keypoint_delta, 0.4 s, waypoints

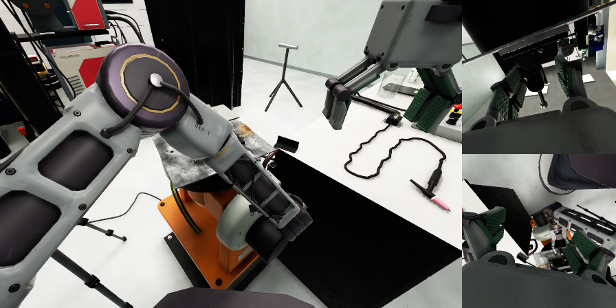R 213 144 259, 0 100 0, -100 0 7, 112. L 26 404 469, -49 0 87, -87 -4 -49, 65. Camera 468, 0 62 79, 100 0 0

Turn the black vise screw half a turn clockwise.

R500500500500500500500500500 L501501502536501519466498480
